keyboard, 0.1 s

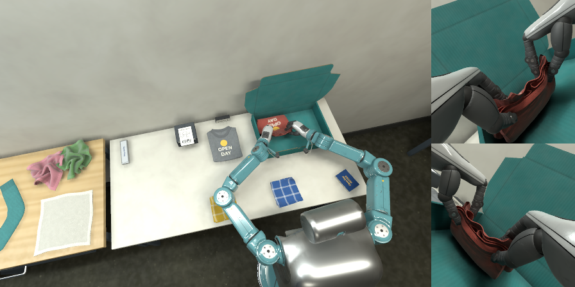R 343 1259 667, -42 85 33, -47 -51 72, 3, tips 15 33 126, 21 52 126, 4 51 127. L 243 1258 654, 27 85 46, -16 51 -84, 5, tips 16 -25 123, 21 -45 124, 4 -45 124. Base. Camera 1344, -5 90 42, 100 5 0

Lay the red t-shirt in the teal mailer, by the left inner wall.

R> d1 f5 s5 k1 l1 x3 L> d1 f6 s5 k1 x5
